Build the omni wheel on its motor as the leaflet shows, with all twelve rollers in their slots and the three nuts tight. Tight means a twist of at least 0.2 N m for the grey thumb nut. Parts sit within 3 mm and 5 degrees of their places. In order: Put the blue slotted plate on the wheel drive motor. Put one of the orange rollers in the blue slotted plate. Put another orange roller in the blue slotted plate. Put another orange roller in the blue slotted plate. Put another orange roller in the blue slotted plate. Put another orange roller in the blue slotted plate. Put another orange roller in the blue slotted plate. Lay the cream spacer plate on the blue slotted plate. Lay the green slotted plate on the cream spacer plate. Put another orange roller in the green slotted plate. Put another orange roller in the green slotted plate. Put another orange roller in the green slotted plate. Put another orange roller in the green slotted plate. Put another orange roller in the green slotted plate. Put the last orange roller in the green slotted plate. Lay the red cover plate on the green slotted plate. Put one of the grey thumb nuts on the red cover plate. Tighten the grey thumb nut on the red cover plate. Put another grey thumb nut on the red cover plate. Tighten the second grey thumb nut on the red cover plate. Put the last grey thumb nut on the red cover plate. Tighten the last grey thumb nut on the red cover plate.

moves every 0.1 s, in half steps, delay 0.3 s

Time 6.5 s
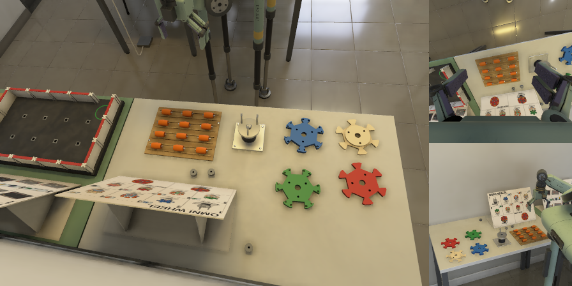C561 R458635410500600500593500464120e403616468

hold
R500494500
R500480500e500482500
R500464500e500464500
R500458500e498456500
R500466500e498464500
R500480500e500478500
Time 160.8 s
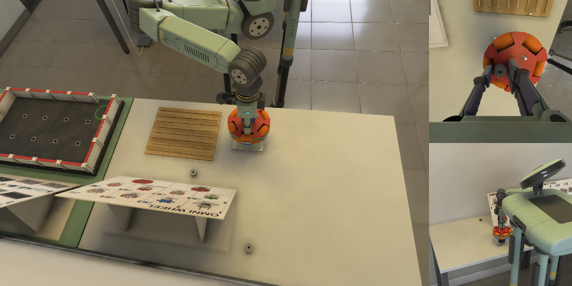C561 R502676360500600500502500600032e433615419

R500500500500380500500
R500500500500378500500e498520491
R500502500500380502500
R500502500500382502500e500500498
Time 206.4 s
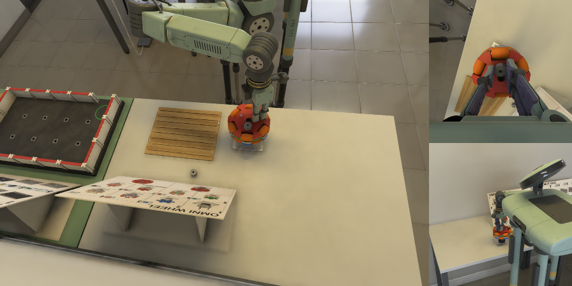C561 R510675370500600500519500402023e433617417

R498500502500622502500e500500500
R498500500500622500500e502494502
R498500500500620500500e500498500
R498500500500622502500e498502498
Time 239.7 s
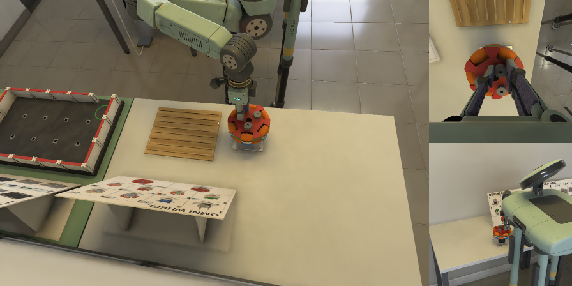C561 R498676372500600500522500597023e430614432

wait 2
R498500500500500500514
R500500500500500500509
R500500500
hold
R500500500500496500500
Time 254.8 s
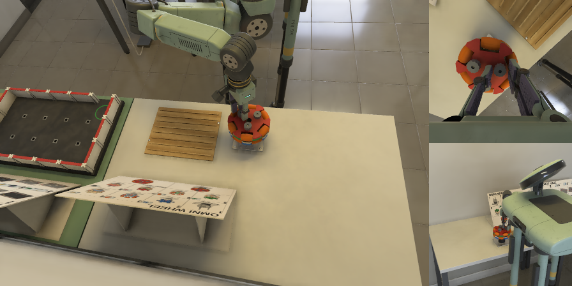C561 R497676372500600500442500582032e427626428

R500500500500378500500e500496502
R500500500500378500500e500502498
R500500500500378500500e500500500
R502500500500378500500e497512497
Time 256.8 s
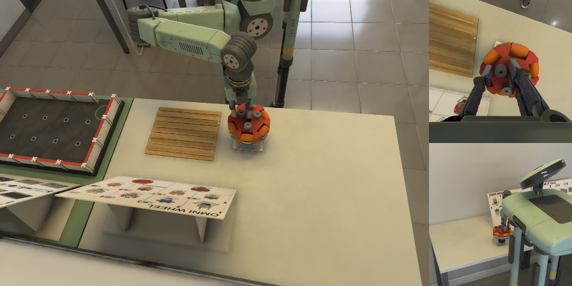C561 R497676372500600500598500520032e426629426

hold
hold
R500500500500504500500
R500500500500538500500e502476511
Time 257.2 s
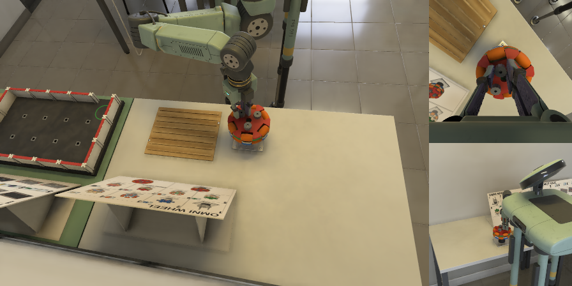C561 R497676372500600500584500554024e426633425

R500500500500584500500
R500500500500614500500
R500502500500622500500
R498502500500620500500e515438526
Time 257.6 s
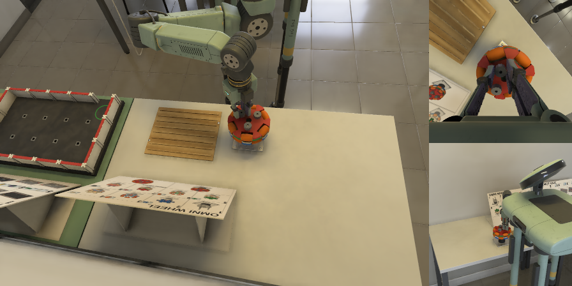C561 R497676372500600500589500546023e426631425

R498502500500620500500e511458517
R498502500500620500500e506478509
R498502500500620500500e500500500
R498502500500622500500e502496502
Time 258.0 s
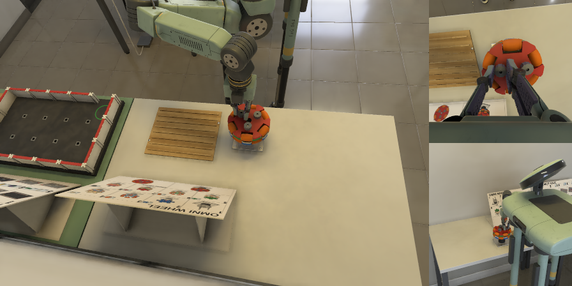C561 R498676372500600500594500465023e428620430

R500502500500622502500e500496500
R500502502500622502500e498506498
R498500502500620500500e500502502
R497500503500622500500e500502502
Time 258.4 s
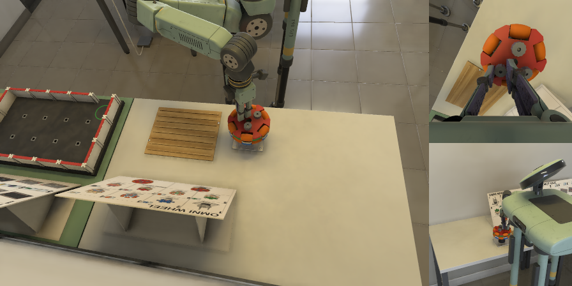C561 R498676372500600500535500406023e429617431

R499500504500620500500e498506498
R499500504502620500500e502496498
R500500502502622500500e500498498
R499500504502620500500e502496500
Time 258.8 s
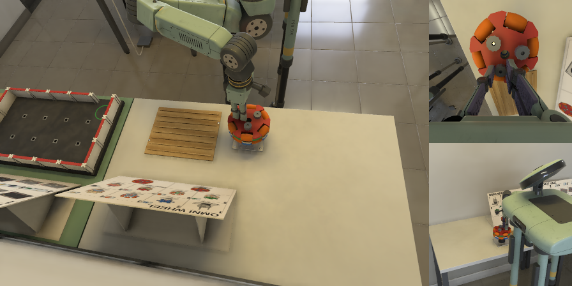C561 R498676372500600500451500413023e429617431

R497500503502620500500e500500500
R497500503502620500500e498508498
R499500504500620500500e500500502
R499500504500620500500e500500502
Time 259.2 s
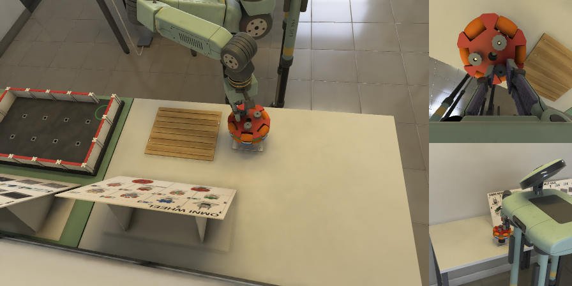C561 R498676372500600500402500480023e429617431

R499502504500620500500e500498502
R499502504502622500500e500498502
R499502504500622500500e498508498
R501502504500620500500e501494504
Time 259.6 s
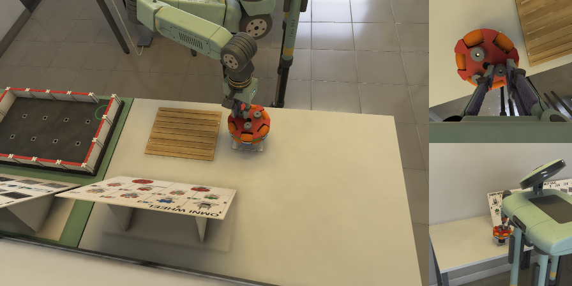C561 R497676372500600499421500561023e429617431

R502500502500618498500
R502500502500580498500
R500500502500536500500
hold
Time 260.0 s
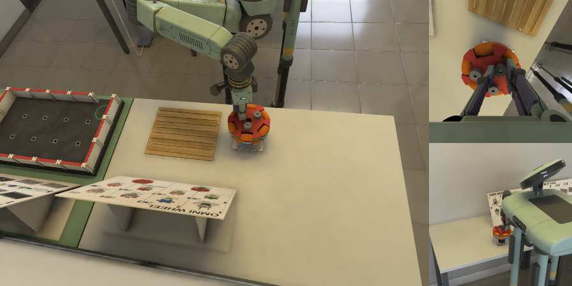C561 R497676372499600500496500600023e429616431

hold
R502500502500500500514
R502500502500500500509
R500500500
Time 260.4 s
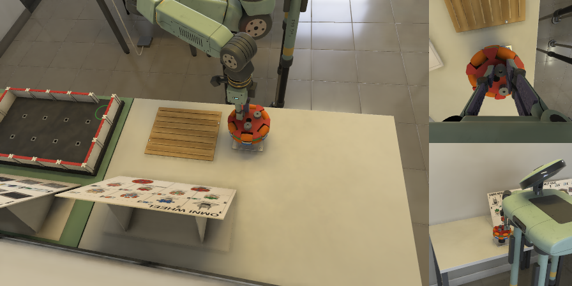C561 R497676372500600500532500595023e431611433

hold
R500500498502496500500
R500500500502460500500
R502500500500416500500e484550480
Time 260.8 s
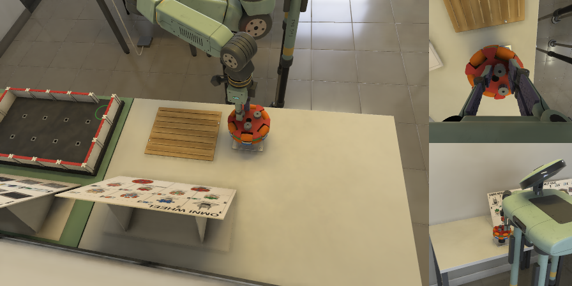C561 R497676372500600500532500595032e431611433

R500502500500388500500
R500502500500380500500
R500500498500380500500
R500500500500380500500
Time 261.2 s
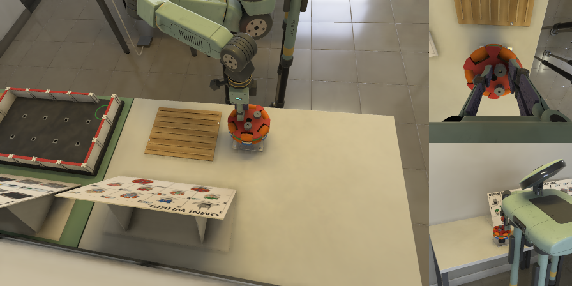C561 R498676372500600500504500600032e430615431

R500500500500378500500e495532487
R500500502502380500500e498516491
R500500502500378500500e500500502
R500500500500378500500e500498502
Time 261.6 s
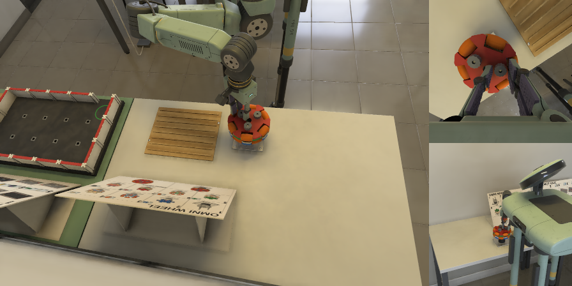C561 R497676372500600500427500569032e427628427

R500500502500378500500e499496504
R500500502500378500500e500504498
R500500502500378500500e498508500
R502500500500378500500e500498500
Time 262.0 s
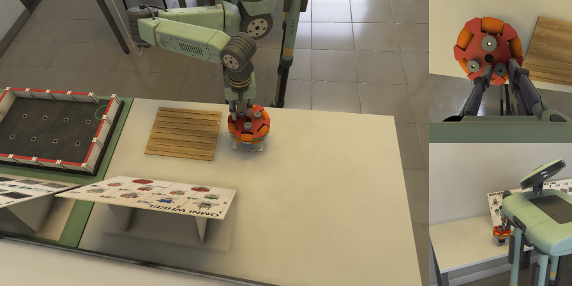C561 R497676372500600500400500490032e426629426

R502500500500378500500e500500498
R500500500500378500500e502492502
R498500500500378500500e500500502
R498500500500378500500e502496502
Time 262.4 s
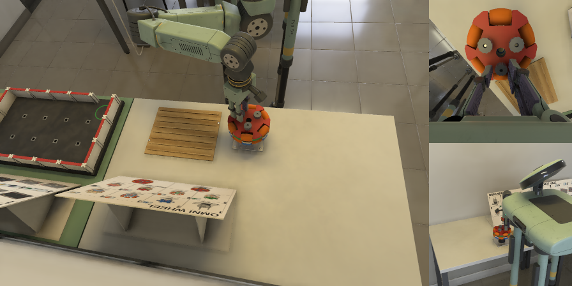C561 R497676372500600500443500418032e426630426

R500502500500378500500e498510498
R500502500500382500500e500502498
R500500500500380500500e500498502
R500498500500378500500e502498498
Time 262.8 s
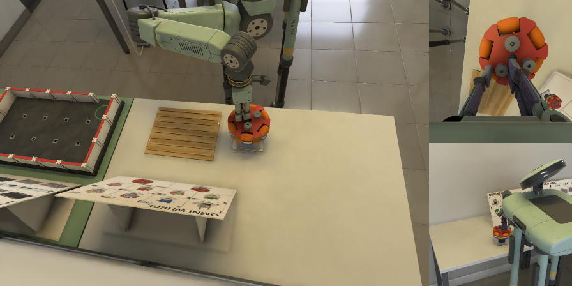C561 R497676372500600500526500403032e426629426

R500500500500378500500e502494502
R500502498500380500500e501506494
R498500498500378500500e502496498
R498500498500384500468e501508494
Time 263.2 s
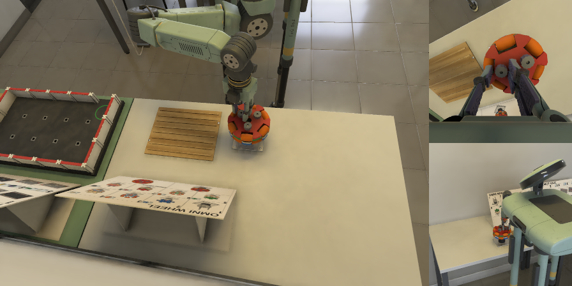C561 R497676372500600500590500456032e426630426

R498500500500418500500
R500500500500462500500
hold
hold
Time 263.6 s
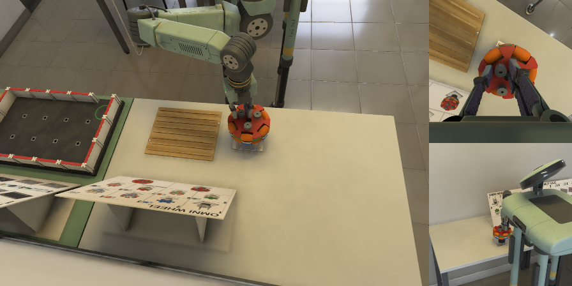C561 R497676372500600500593500538031e426630426

hold
R500500500500504500500
R500500500500538500500
R500500500500582500500
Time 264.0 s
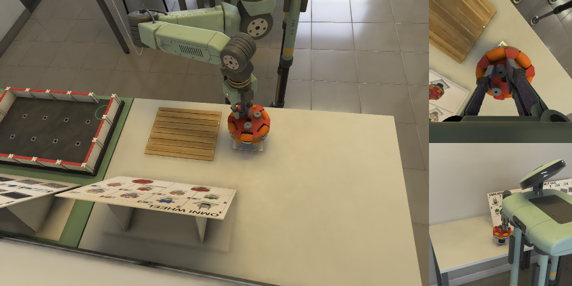C561 R497676372500600500585500553023e426632425

R500500500500608500500e510444522
R500500500500618500500
R500500500500618500500
R500498500500616500500e510464512
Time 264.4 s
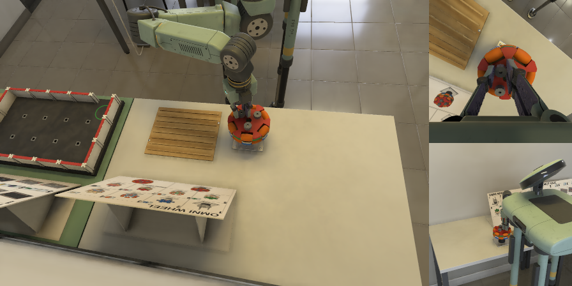C561 R497676372500600500596500528023e426629427

R498498500500618502500e507476506
R498498500500618502500e502494500
R498498500500618500500e500502500
R498498500500618500500e502498500
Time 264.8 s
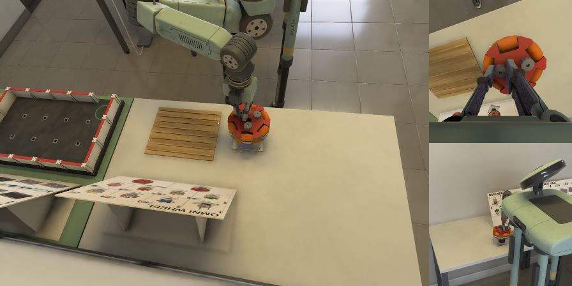C561 R498676372500600500585500448023e429618431

R498498502500618502500e500500500
R498500502500618502500e502496500
R498500502500618500500e500502498
R498500502500616500500e500500500
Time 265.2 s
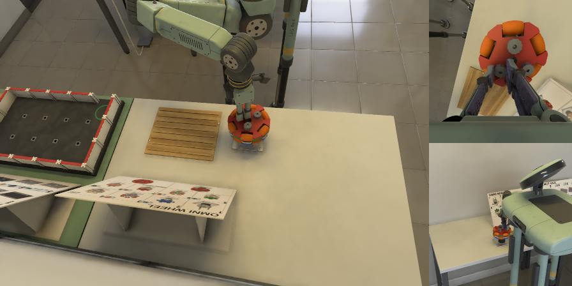C561 R498676372500600500518500402023e429617431

R498500502502616500500e502496500
R497500503502616500500e500504498
R499500504502618500500e502496500
R499500504502620500500e500502498
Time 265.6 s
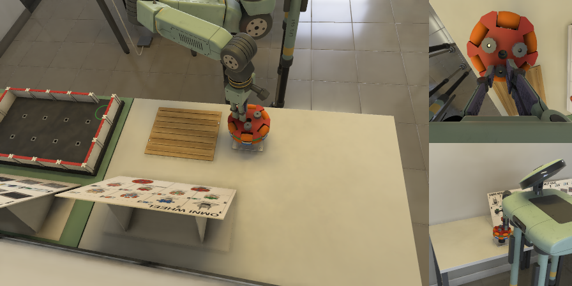C561 R498676372500600500439500421023e429617431

R499500504502620500500e500500498
R499498504502616500500e500500498
R501498504502608500500e498502498
R501498504502594500500e500500498
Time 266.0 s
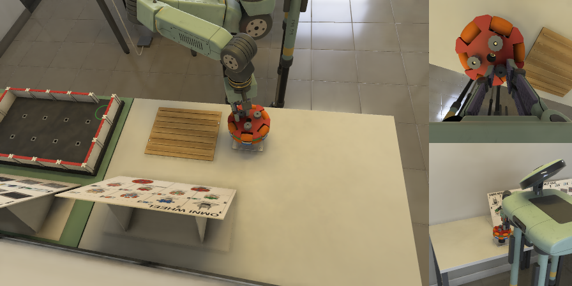C561 R498676372500600500400500492023e429617431

R501498504500580500500
R501498504500564500500e501492504
R501498504500540500500
hold
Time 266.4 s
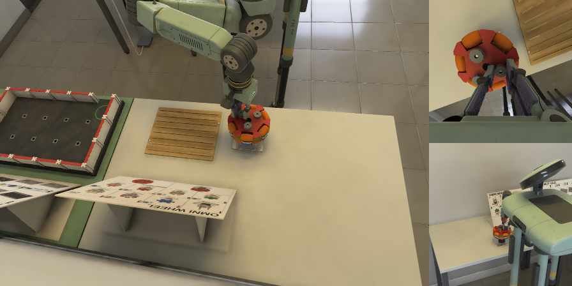C561 R497676372500600500422500563023e429617430

hold
R500500500500500500500
hold
hold
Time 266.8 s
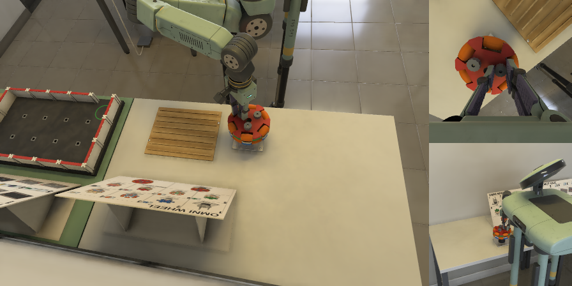C561 R498676372500600499445500583023e429616431

hold
R500500500500500500515
R500500500500500500509
hold
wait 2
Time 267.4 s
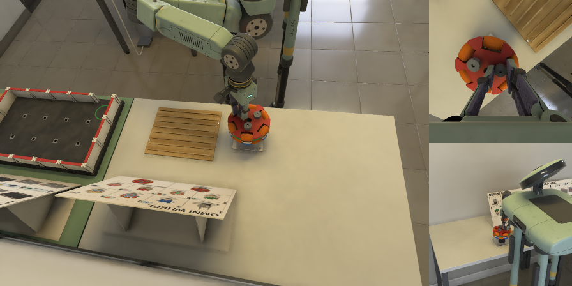C561 R498676372499600499445500583025e429616431

R500494502
R498486502502500498500
R498474500
R500462498500500500540
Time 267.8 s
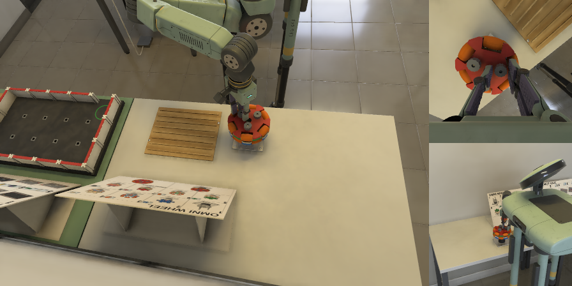C561 R498676372500600499445500583032e429616431

R502448498500500500540
R500432498500500500540
R500426498500500500540
R500424500500500500540
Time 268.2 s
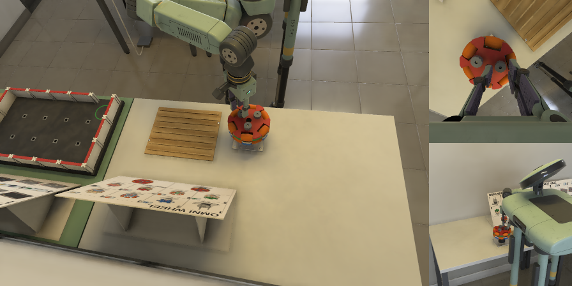C561 R497670372500600500445500583034e430614432

R500428502502500500540
R500432502502500500540e511478498
R502446500500500500540
R502462498500500500540
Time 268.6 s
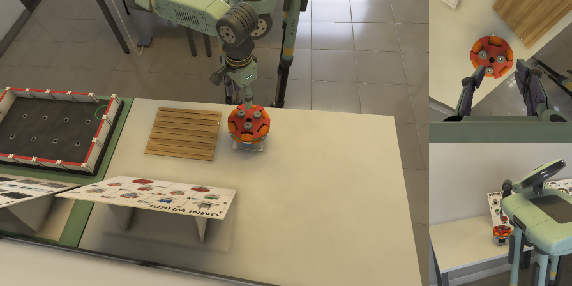C561 R497655372500600500445500583066e432608433

R500482500
hold
hold
hold
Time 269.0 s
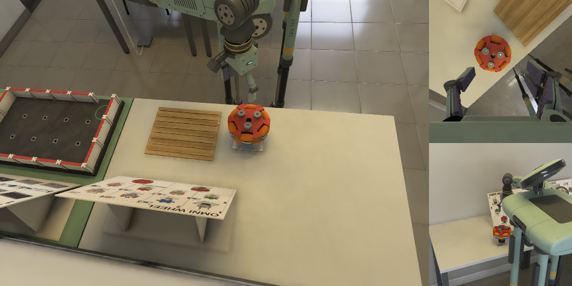C561 R498645372500600500445500583102e434605433

hold
hold
hold
hold
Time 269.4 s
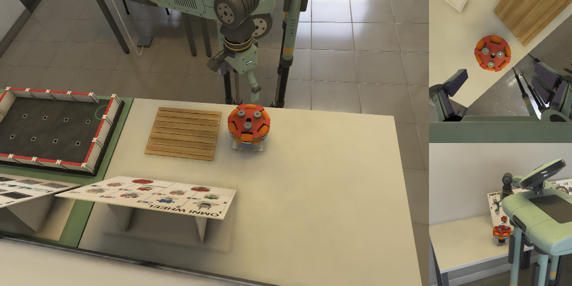C561 R498644372500600500445500583120e434604433

hold
hold
hold
hold
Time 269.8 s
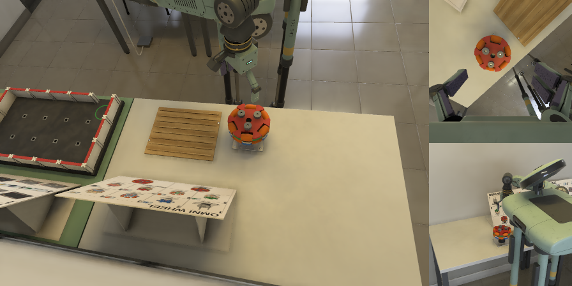C561 R498644372500600500445500583119e434604433

hold
hold
hold
hold
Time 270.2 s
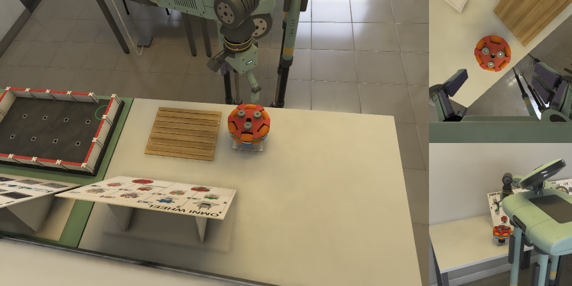C561 R498644372500600500445500583119e434604433

done
